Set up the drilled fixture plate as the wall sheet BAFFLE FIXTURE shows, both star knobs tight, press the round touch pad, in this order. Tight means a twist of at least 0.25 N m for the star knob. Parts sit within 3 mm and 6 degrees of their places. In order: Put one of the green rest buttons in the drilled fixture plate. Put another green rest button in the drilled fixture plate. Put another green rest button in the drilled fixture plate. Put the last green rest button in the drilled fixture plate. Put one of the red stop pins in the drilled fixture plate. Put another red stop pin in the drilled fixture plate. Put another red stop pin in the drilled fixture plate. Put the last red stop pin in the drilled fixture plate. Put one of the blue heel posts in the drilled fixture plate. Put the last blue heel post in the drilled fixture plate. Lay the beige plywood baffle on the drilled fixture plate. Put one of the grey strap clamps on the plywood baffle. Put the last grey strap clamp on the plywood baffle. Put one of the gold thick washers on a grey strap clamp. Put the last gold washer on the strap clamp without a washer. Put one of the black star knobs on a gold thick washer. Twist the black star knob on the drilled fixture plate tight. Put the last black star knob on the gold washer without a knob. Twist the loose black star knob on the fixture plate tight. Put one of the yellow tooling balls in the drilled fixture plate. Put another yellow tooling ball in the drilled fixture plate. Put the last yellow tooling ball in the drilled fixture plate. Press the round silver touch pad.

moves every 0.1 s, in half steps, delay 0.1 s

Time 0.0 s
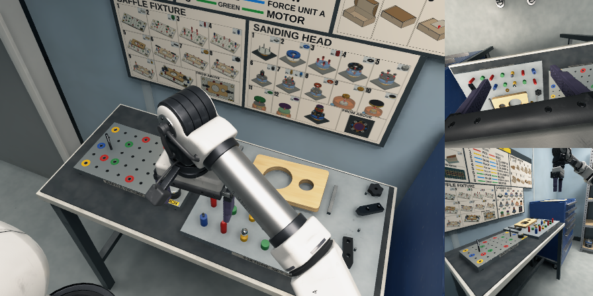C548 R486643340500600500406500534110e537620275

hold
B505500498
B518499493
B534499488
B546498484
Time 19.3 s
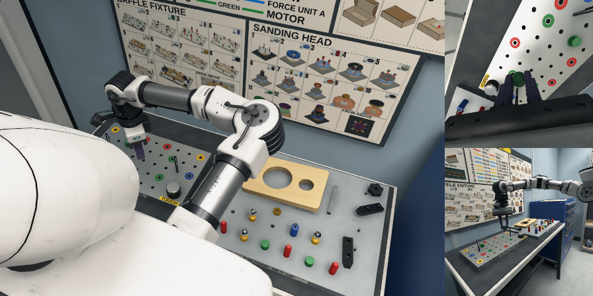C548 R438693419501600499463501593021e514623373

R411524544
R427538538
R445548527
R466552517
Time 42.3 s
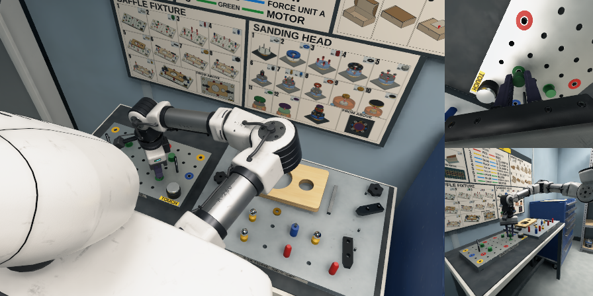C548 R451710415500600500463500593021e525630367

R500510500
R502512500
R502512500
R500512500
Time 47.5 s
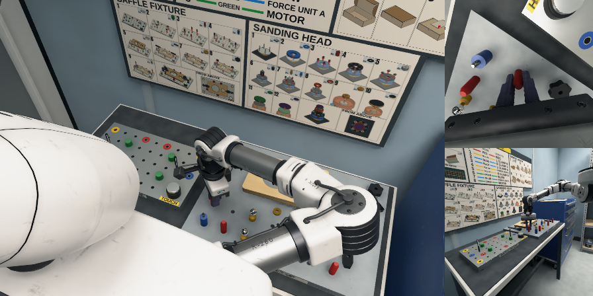C548 R493712391500600500463500593016e550630325

R502432502
R494414508
R480404519
R463412537
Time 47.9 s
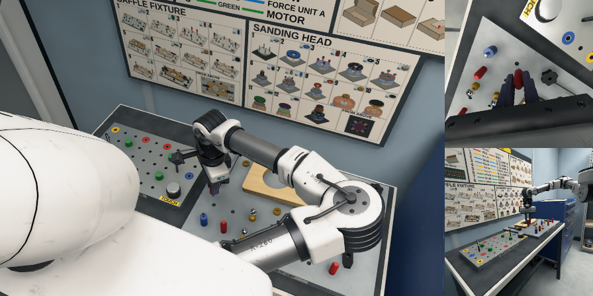C548 R492697392500600500464500593016e549623323

R446432559e470484573
R432460576e467512599
R426482584e457518607
R426496586
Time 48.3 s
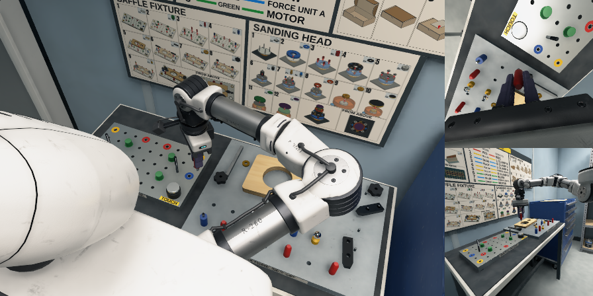C548 R480684405500600499463501593016e543619337

R426502588
R426502588
R426502586
R426502584
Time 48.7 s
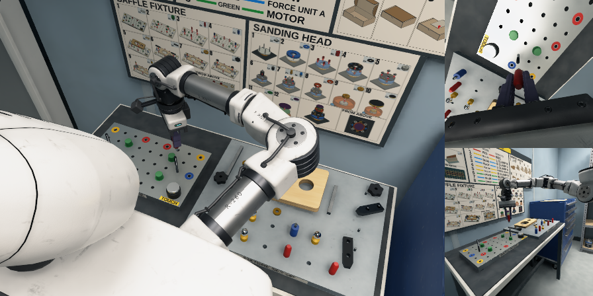C548 R465684423500600499463501593016e531621358

R424502582
R424506582
R426510584
R432522578
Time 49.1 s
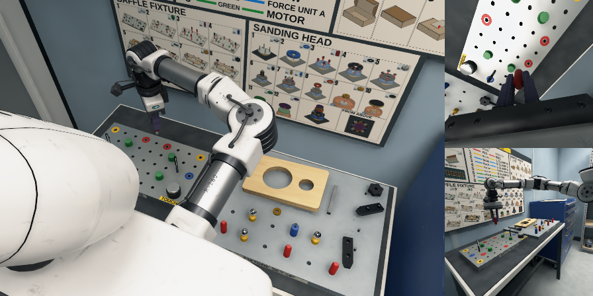C548 R449685441500600499463501593016e514624374

R440540568
R455558551
R471568533
R486566516
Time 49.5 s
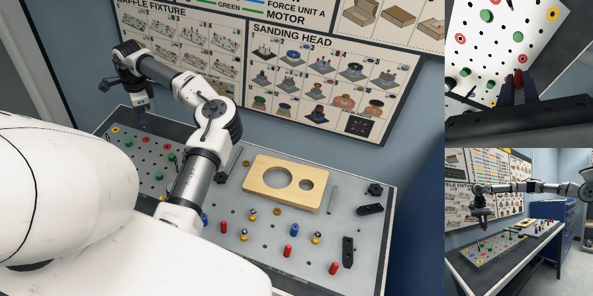C548 R437694453500600499463501593016e497631384

R496558506
R500542502
R502530500
R502518500
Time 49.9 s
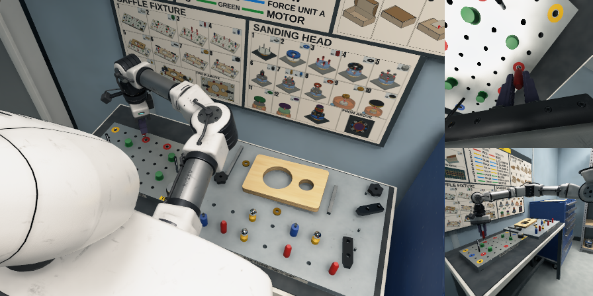C548 R436705455500600500463500593016e495637386

hold
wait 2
R500500500
R502504500
R502508500
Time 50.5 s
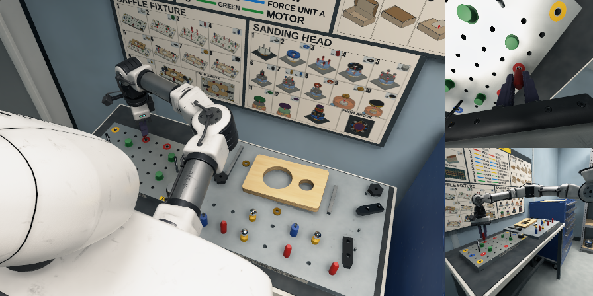C548 R436707455500600500463500593016e495638386

R502510500
R500512500
R500512500
R500512500
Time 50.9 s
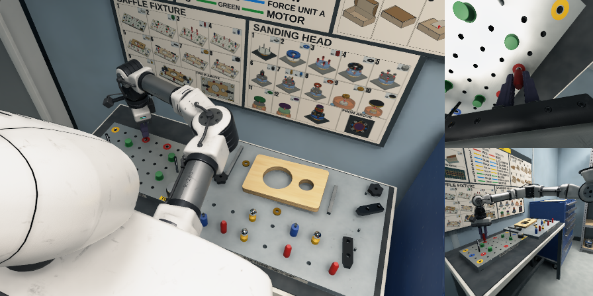C548 R436709455500600500463500593016e495639386

R500510500
R500510500
R502512500
R502510500
